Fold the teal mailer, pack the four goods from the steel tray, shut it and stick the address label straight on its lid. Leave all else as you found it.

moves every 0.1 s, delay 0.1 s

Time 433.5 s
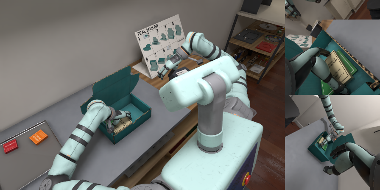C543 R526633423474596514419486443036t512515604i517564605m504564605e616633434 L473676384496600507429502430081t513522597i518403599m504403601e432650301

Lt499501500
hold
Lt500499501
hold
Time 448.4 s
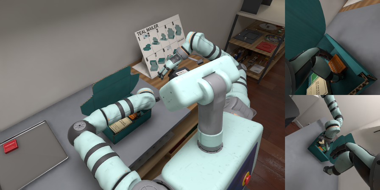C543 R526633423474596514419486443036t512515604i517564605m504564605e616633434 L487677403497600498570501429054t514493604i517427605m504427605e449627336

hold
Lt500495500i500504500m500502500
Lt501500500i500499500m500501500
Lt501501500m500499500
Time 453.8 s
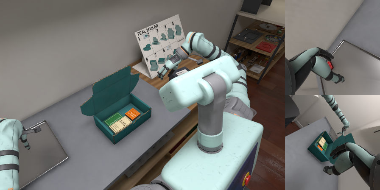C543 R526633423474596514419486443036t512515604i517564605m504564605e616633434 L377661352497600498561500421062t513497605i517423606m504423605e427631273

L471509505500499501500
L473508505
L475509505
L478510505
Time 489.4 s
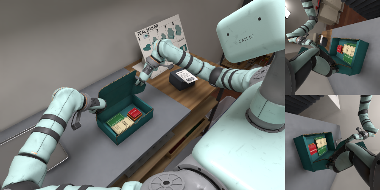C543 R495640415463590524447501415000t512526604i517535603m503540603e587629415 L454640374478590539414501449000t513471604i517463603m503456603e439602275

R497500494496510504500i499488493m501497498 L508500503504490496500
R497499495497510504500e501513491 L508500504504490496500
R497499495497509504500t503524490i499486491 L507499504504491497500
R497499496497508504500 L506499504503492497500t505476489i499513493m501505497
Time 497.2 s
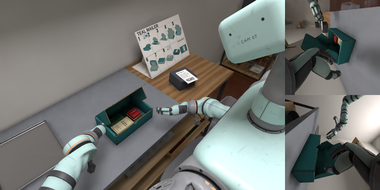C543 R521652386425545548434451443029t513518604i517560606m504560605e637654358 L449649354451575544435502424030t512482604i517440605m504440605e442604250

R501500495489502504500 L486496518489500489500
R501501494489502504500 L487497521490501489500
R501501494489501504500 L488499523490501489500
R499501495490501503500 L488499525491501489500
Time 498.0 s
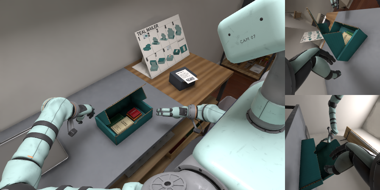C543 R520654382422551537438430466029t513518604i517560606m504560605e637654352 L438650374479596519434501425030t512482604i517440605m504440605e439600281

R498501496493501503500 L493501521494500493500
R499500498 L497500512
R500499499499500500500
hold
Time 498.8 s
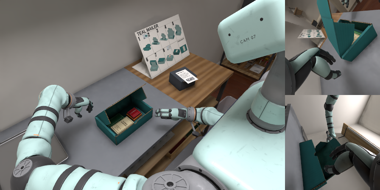C543 R519655381421552533439425473029t513518604i517560606m504560605e637655352 L435651381487598512434501425030t512482604i517440605m504440605e441601290

R501499500t525514498i501519499m500512503
Rt540531487i503541491m500534502
Rt538547473i504548482m500557488
Rt516553463i503535482m500551482
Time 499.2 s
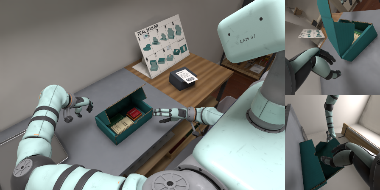C543 R519655381421552533439425473039t553544594i520598599m503594608e637655352 L435651381487598512434501425030t512482604i517440605m504440605e441601290

Rt491544468i502522483m500530483
Rt489524481m500511491
Rt494509492i501506494m500504495
Rt496504497m500505494 Li500499500m500499500
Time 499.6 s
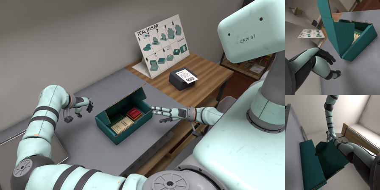C543 R519655381421552533439425473024t550585563i522619583m503625590e637655352 L435651381487598512434501425030t512482604i517440605m504440605e441601290

R499495498499499500500 L501500501t500506500i500493500m500493500
R497490495496498500500t497501501 L503502505501500498500t500512500i500488500m500488500
R495487495494498499500t498500501e484507482 L504503508t500516500i500484500m500484500
R494486495494498499500 L504503509502500498500t500518500i500483500m500483500
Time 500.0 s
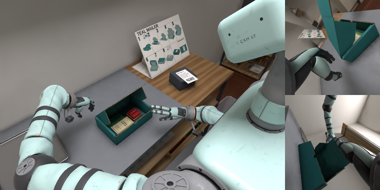C543 R517652380421554529439424475024t547587563i523620582m503628586e633656348 L436652383489599513434503425051t512492604i518428606m504428605e442602293

R493486496494498499500 L504504510502500497500t500515500m500486500
R493485496493498499500 L505505510502500497500i500492500
R492485496492498499500e484507503 L506504511502500498500
R492485496492497499500e487506511 L507504511502500498500
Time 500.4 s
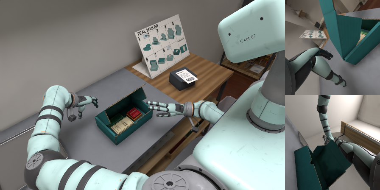C543 R514647378421558520438423482024t546587563i523620582m503629586e626659345 L438655388493598516434508425080t512507604i518415605m503415605e445605297

R491485496491497499500e487505514 L507505511503500497500
R491485495491497499500e487504516 L508505511503500497500
R490486495493498499500e486504516 L509506511502500497500
R489486496494499498500e483504515 L509507510502500497500
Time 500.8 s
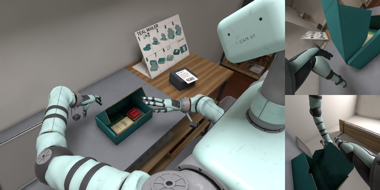C543 R509641376422562510437423489024t546587563i523620582m503629586e620661351 L441658393498598519434513426080t512507604i518415605m503415605e448608302

R488485498495499497500e480503517 L509507509502500497500
R486485500496499497500e477503520 L510507508502500497500
R484486502497500497500e476502522 L511507507502501497500
R483489503497500497500e477500524 L510507507502501497500
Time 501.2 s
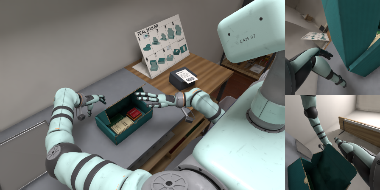C543 R503635376425566505434426493024t546587563i523620582m503629586e610663359 L445662397503597522435519427080t512507604i518415605m503415605e451611306

R483492504497500498500e481498524 L510507507502500497500
R485495505498500499500 L510507507502500497500
R486498505499500499500 L511506507501501497500
R486499505e487498515 L510505506501501497500
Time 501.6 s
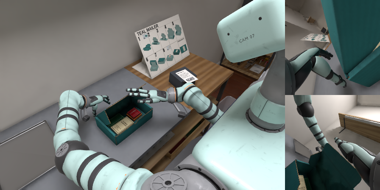C543 R495634378427569502431427496024t546587563i523620582m503629586e602662367 L450666401509597524435524428080t512507604i518415605m503415605e455614310

R487500505e492495521 L509504505501501498500
R488500506500500500500 L509505504501500499500
R489501506499500500500 L510504502501500499500
R490502505 L511503500
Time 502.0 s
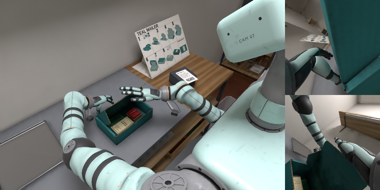C543 R489635381427569502431428496024t546587563i523620582m503629586e598660373 L453668403511596526435527428080t512507604i518415605m503415605e458616312

R493501504 L508502498
hold
L501498499
R501499499
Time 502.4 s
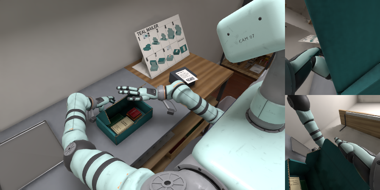C543 R487635382427569502431428497024t546587563i523620582m503629586e597660374 L455669403511596526435527429080t512507604i518415605m503415605e458617311

hold
R502500498
R504502497
R504504496
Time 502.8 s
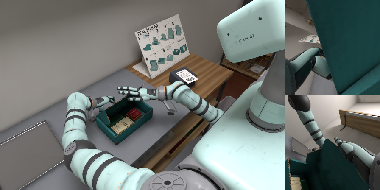C543 R488636381427569502431428497024t546587563i523620582m503629586e598660374 L455669403512596526435527429080t512507604i518415605m503415605e458617311

R504504495
R505504494501500500500
R505503494
R505504495501500501500
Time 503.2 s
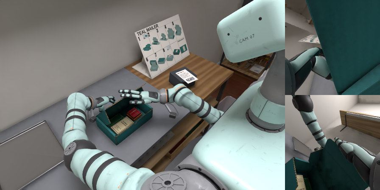C543 R490638379427569502431428496024t546587563i523620582m503629586e601661371 L455669403512596526435527429080t512507604i518415605m503415605e458617311

R505505496501500502500
R505506496502500503500
R504507496504500504500
R503507497506500505500m500499501
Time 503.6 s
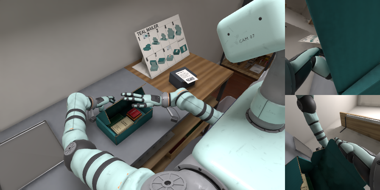C543 R491641378424565505435425493025t546587563i523620582m503629585e605661369 L455669403512596526435527429080t512507604i518415605m503415605e458617311

R503507498507500506500
R502507498506499506500m501499502
R501506498506499506500m501499502
R501506498505500506500
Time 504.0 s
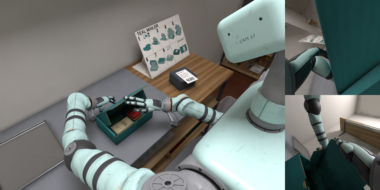C543 R492644378419557510442420486025t546587563i523620582m503630585e610660371 L455669403511596526435527429080t512507604i518415605m503415605e458617311

R502507498505500505500
R502508498505500505500
R502508498505500505500m501499501
R503509498504500503500
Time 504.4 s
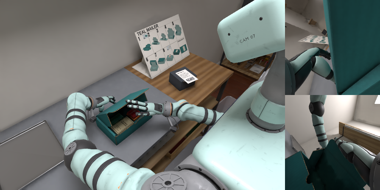C543 R492648377414549514449417480025t546587563i523620582m504630585e614659374 L455669403511596526435527429080t512507604i518415605m503415605e458617311

R503509498503500502500m501498502
R503508497502500502500m500497503
R503508497
R503508497m499497504
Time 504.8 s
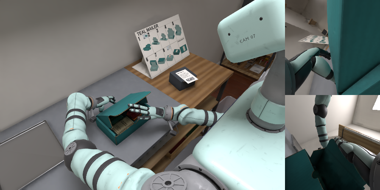C543 R494652376413546516451416477025t546587563i523620582m505630584e616658375 L455669403511596526435527429080t512507604i518415605m503415605e458617312

R503508497
R502508497 Lt501500500
R501508498m498495506
R501509499m498494507
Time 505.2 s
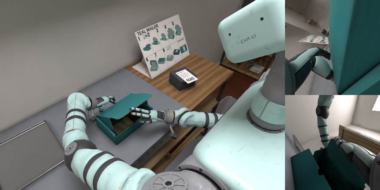C543 R495655375413546516452416477026t546587563i523620582m505632582e618658375 L455669403511596526435527429080t512507604i518415605m503415605e458617312

R500510500m498493508 Lt501500500
R499509500
R499509500
R498509500 Lt502500500
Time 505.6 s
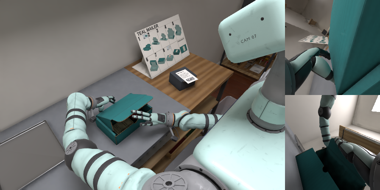C543 R496659375412545516452415476027t546587563i523620582m505633580e618657376 L455669403512596525435527429080t511507604i517415605m503415605e458617312

R498509501m497491510
R498509502m496491511 Lt503500501i501499500
R497509502m495490512
R496510502m494489514 Lt504499501
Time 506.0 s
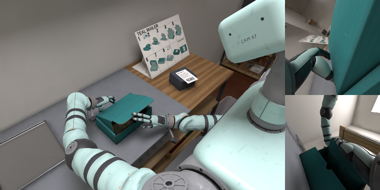C543 R496662374412544516453415476028t546587563i523620582m506635577e618657377 L455669403512596525435527429081t510508604i517414605m503415605e458617312

R496510503m494487515 Lt505498501i502500500
R496507503m494485518 Lt503495502i501502501m500502500
Rm493483519 Lt503489503i501507502m500504501
Rm492483519 Lt503487503i501508502m500504500
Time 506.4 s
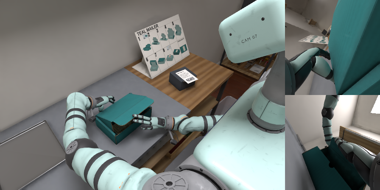C543 R496664375411543516454415475028t546587563i523620582m507635577e618657378 L455669403512596525435527429077t509505605i516415606m503416606e458617312

Rm492482519 Lt503491502i501506501m500502500
Ri499501499m492483518 Lt503499501i501502501m500499500
Ri499502498m492482518 Lt503503500i502499500m500498500
R495503503m493481518 Lt504504500i502498500m500498500
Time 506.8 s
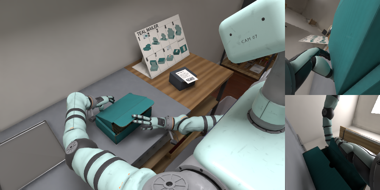C543 R496664374411543516454415475025t546587563i524618584m504632581e618657378 L455669403512596525435527428071t509501606i516417606m504417606e458616312

R495504504i498503497m493482518 Lt504503500m500498500
R494503504i498502497m493482518 Lt504503500i502500500
R494503505i497503497m493482518 Li502500500
Ri497504496m493480519 Lt505500500
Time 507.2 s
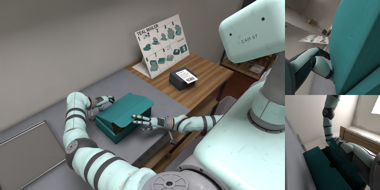C543 R495665375411543516454415474024t546587563i524616586m504631582e617657378 L455669404512596525436527428074t508504605i514417606m503416606e458616313

R494504505i496505494m494477520 Li503500500
Rm494477520
R494503505i496507492m494477520 Li503498500
R495502504i497509489m496480516 Lt504503500
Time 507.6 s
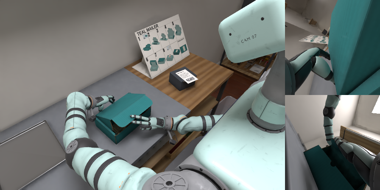C543 R494666376412544517453415475020t546587563i522613590m501626589e616657379 L455669404512596525436527428072t510502605i515419606m503416606e458616312

R496502502i498511487m497482514 Li503497499
R497501502m498481515
Ri499512485m498481515 Lt503502500
Ri499512484m499482515 Li503497499
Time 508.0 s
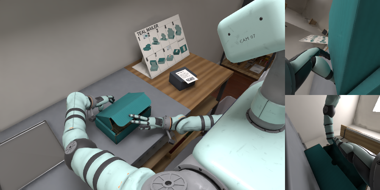C543 R493667376412545516452416475020t546587563i521613590m500627588e616657379 L455669404512596525436527428075t510505605i515418606m503416606e458616312

Ri500513483 Lt503500500i503497499
Ri500513482m500482515 Lt503497501i503499500
Ri500513481m500481515 Lt503497501m500501500
Ri500514480m501481515
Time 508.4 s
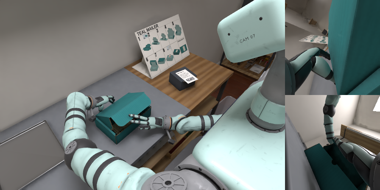C543 R493667377412545517452416476021t546587563i521614589m500628587e616657379 L455669404512596525436527428074t510504605i515418606m503416606e458617312

R499500500497500498500i500514479m501483515 Lt503500500m500500499
R499501499496499497500i500513481m501483515 Li502498500m500499500
R500503499495499496500i500512482m502482516 Lt502502500
R500503499494500495500i500511482m502482516 Lm500499500
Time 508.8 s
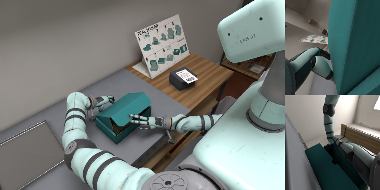C543 R494668376413548514450416478023t546587563i522615588m502630584e616657379 L455669404512596525436527428074t511503605i516418606m503415606e458617312

R500504499494500495500m502481516 Lt502502500i502497499
R500505499494500494500i498510483
R500505500494500493500i498511484m502480517
R500504499493500492500i498507491m501482515
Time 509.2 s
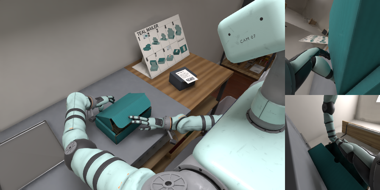C543 R494670376417554511445418483022t546587563i522624573m506621593e616657378 L455669403512596525435527428076t510505605i516417606m503415605e458617312

R500503499493501492500i501499504m498487510
R500502499493501492500i501497508m497489508 Lt502501500
R500501499493500492500i501496508m497492505
R500501499493500492500m496496502
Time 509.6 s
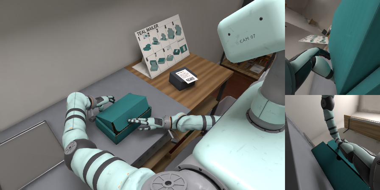C543 R495671375423563505437423491018t546587563i522623577m506613600e617658375 L455669403512596525435527428077t511505605i516417606m503415605e458617312

R499500499493501492500i500498503m496499500
R499499500493501492500i500499503m495501500
R500498500495500493500i500499502m495501499e495504490
R500498500497500496500m495502498
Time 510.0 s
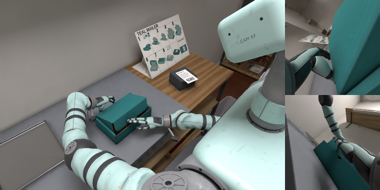C543 R495672375429571499429429497019t546587563i522621581m506616598e616659371 L455669403512596525435527428077t511505605i516417606m503415605e458617312

Rm495503497
Rm495504497
Rm494505496
Rm494504496
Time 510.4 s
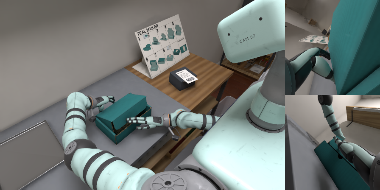C543 R495672374430571499429430497022t546587563i522620581m504623592e615660371 L455669403512596525435527428077t511505605i516417606m503415605e458617312

Rm494503497
Rm495503496
R500499501499501499500m495503496
Rm495502496
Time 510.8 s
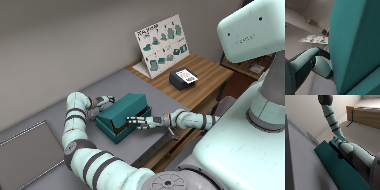C543 R495672374430571499429430497025t546587563i522620581m503630585e615660370 L455669403512596525435527428077t511505605i517416606m503415605e458617312

hold
Rm496500500
Rm496499502
Rm496497504
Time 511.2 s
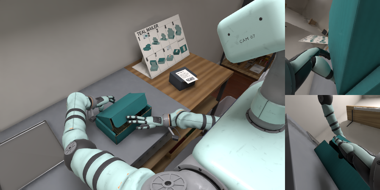C543 R495672375430572499428430498027t546587563i522620581m503633581e615660370 L455669403512596525435527428077t511505605i517416606m503415605e458617312

hold
R500501499m496497504
R501503499m496497504
R501504499
R501505499m497494507
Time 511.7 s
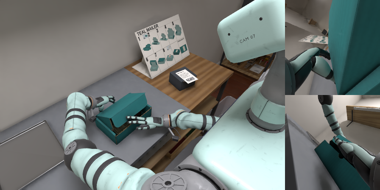C543 R495673374430571499429430498027t546587563i522620581m503633581e616660370 L455669403512596525435527428077t511505605i517416606m503415605e458617312

R501505499m497493508
R501505499
R501505499m498494507
R501505499m498494507
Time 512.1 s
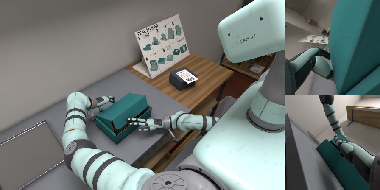C543 R496675374430571499429430498026t546587563i522620581m503631583e616659371 L455669403512596525435527428077t511505605i517416606m503415605e458617312

R501505499m498494507
R501505499
R501505498m498495505
R501505497m498495505
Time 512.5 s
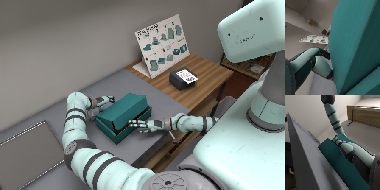C543 R497678373430571499429430498024t546587563i522620581m503628586e617659371 L455669403512596525435527428077t511505605i517416606m503415605e458617312

R502504497m498496504
R502503497
R502502498
Rm498497502
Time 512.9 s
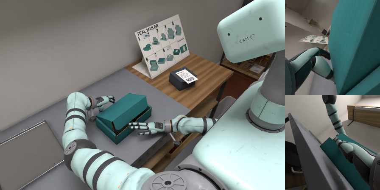C543 R497680372430571499429430498024t546587563i522620581m503628587e618659371 L455669403512596525435527428077t511505605i517416606m503415605e458617312

R501500499m499497502
hold
Rm499497503
Rm499498503
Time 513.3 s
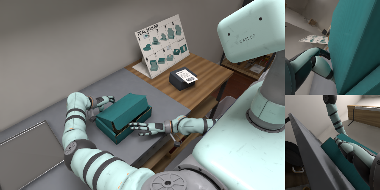C543 R498680372430572499428430498024t546587563i522620581m503628585e618659371 L455669403512596525435527428077t511505605i517416605m503415605e458617312

hold
R501499499499500498500m500497504
R501499499498500497500 L500496500500500501500
R501499499497500497500 L498490502499500502500
R501500498 L497484503499499504500
